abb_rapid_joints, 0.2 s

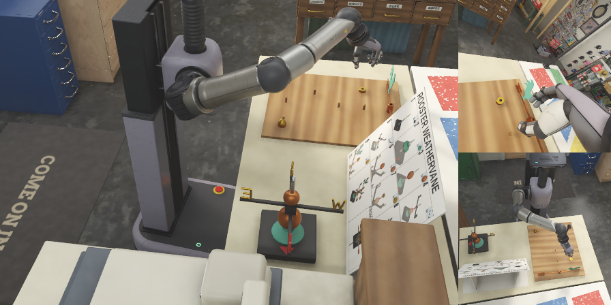R joints 119 9 83 70 -79 -64 32, 552 133 955, -2 4 -100, 84 54 0, 38, tips 13 14 105, 20 65 105, 5 65 105, -8 34 56. Torso joints 573. Base. Camera 486 -1252 1799, -19 71 -67, 97 25 -1
MoveAbsJ [118.6,9.3,83.2,69.8,-78.9,-64.0,31.5], vmax, fine, tool0;
g_MoveTo 38.2;
Set_thumb [12.6,14.1,104.5];
Set_index [20.0,65.0,105.1];
Set_middle [5.0,64.8,104.8];
Set_ring [-8.2,34.0,55.7];
Set_torso [572.8];
Set_base [0.0,0.0,0.0];

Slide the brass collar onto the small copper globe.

MoveAbsJ [113.4,-1.8,82.6,58.0,-79.6,-60.9,23.8], vmax, fine, tool0;
g_MoveTo 38.7;
Set_thumb [12.7,13.8,104.5];
Set_index [20.2,65.2,105.1];
Set_middle [5.1,64.4,104.8];
Set_ring [-8.0,34.1,55.4];
Set_base [0.0,0.1,0.0];
